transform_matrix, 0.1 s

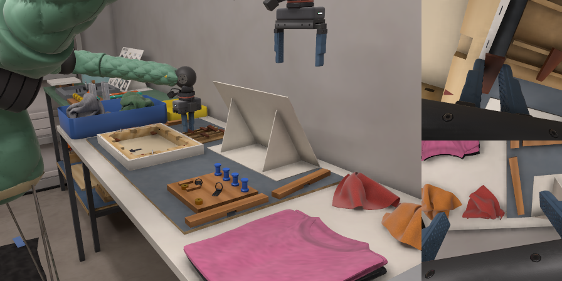R 703 -458 409, 0 0 -100, 0 100 0, 110. L 843 202 78, 0 0 -100, 100 -2 0, 19. Base. Camera -107 -1094 530, 60 74 -30, 76 -64 -4
right matrix: -1.000 0.000 -0.002 0.703 0.000 1.000 0.002 -0.458 0.002 0.002 -1.000 0.409; gripper: 0.110
left matrix: 0.021 1.000 0.004 0.843 1.000 -0.021 0.002 0.202 0.002 0.004 -1.000 0.078; gripper: 0.019
base: 0.000 0.000 0.000

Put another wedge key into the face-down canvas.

left matrix: 0.117 0.993 -0.003 0.794 0.993 -0.117 -0.002 0.186 -0.002 -0.003 -1.000 0.080; gripper: 0.000
